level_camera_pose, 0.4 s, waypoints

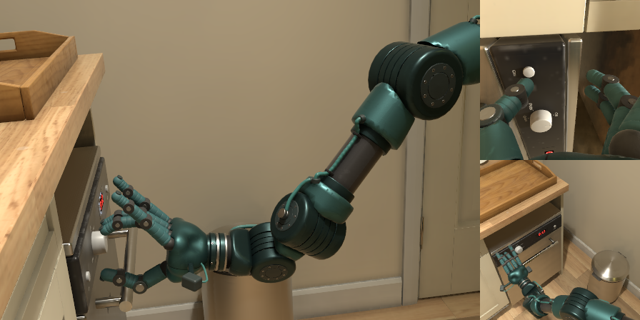R -224 434 830, -98 -15 -12, 14 -99 2, 63, tips 0 -42 144, 35 103 129, 12 39 147, -12 39 147, -35 100 132. Camera 1113, -2 34 94, 100 6 0
R444608457402485488514401502063t500500500i500500500m500500500r500500500l500500500

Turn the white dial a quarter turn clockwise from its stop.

R443616481401499487501400500063l500503497
